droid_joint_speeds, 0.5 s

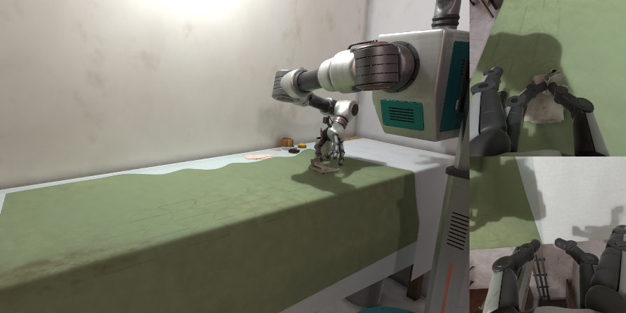R joints 107 68 -102 134 -83 88 -24, 337 -279 196, 0 0 -100, 0 -100 0, 23, tips 0 -21 145, 23 101 131, 0 19 147, -23 103 129. L joints 82 -1 -107 82 -93 115 88, 405 64 60, -11 67 -73, 99 8 -8, 0, tips 0 9 145, 23 -78 145, 0 -8 147, -23 -78 145. Torso joints 673. Base. Camera -470 1015 382, 82 -52 -25, -53 -85 1

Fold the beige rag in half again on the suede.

[0.00, 0.00, 0.00, 0.00, 0.00, 0.00, 0.00, 0.82, 0.000, 0.000, 0.000, 0.000, 0.000, 0.000, 0.000, 0.000, 0.000, 0.000, 0.000, 0.000, 0.06, -0.53, -0.59, -0.65, 0.38, 0.00, -0.20, 1.00, 0.000, 0.000, 0.000, 0.000, 0.000, 0.000, 0.000, 0.000, 0.000, 0.000, 0.000, 0.000, 0.000, 0.000, 0.000, 0.000]
